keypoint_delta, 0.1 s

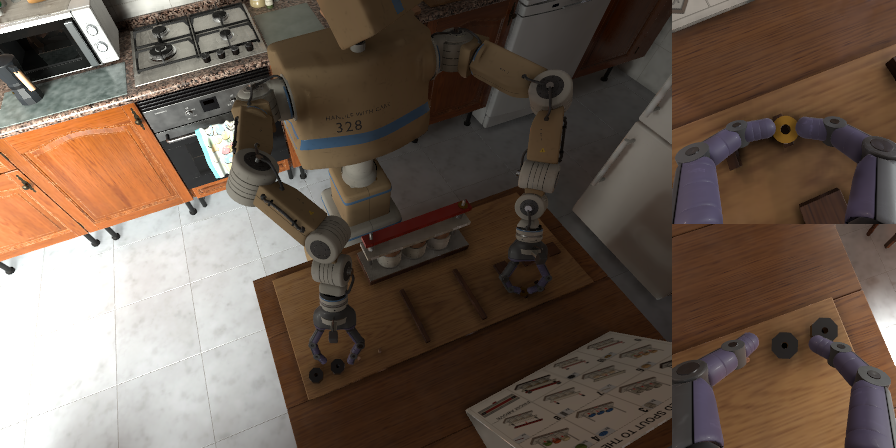R -60 874 236, -2 85 -53, -100 0 4, 45, tips 0 -31 146, 0 31 146. L 424 938 408, 0 76 -65, -100 0 0, 16, tips 0 18 131, 0 -15 132. Base. Camera 963, -6 82 57, 100 7 0

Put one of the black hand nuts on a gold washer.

R500500500505500500496500500t500499500i500500500 L500500500515501500485501500t500499498i500505496 B500500500
